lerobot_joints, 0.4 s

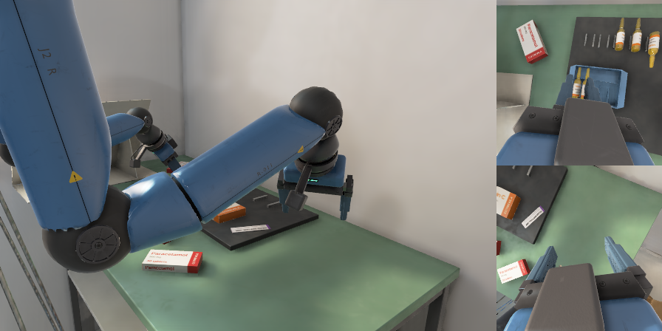R joints 10 3 114 23 -92 -40, 528 -209 145, 44 31 -84, 57 -82 0, 94. L joints 22 5 93 2 -59 -28, 576 407 62, 60 20 -77, 0 -97 -26, 25. Torso joints 721. Base. Camera 27 -622 405, 61 74 -28, 77 -63 2
{"right_j1.pos": 10.3, "right_j2.pos": 2.7, "right_j3.pos": 113.8, "right_j4.pos": 22.9, "right_j5.pos": -92.0, "right_j6.pos": -39.5, "right_grip.pos": 100, "left_j1.pos": 21.9, "left_j2.pos": 5.2, "left_j3.pos": 92.9, "left_j4.pos": 2.4, "left_j5.pos": -58.6, "left_j6.pos": -27.6, "left_grip.pos": 27, "t1.pos": 720.8, "forward.pos": 0.0, "left.pos": 0.0, "turn_left.pos": 0.0}

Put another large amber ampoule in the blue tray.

{"right_j1.pos": 10.3, "right_j2.pos": 2.7, "right_j3.pos": 113.7, "right_j4.pos": 22.9, "right_j5.pos": -91.9, "right_j6.pos": -39.5, "right_grip.pos": 100, "left_j1.pos": 17.4, "left_j2.pos": 13.6, "left_j3.pos": 85.6, "left_j4.pos": 5.7, "left_j5.pos": -61.8, "left_j6.pos": -20.9, "left_grip.pos": 27, "t1.pos": 720.9, "forward.pos": -0.1, "left.pos": 0.0, "turn_left.pos": 0.0}
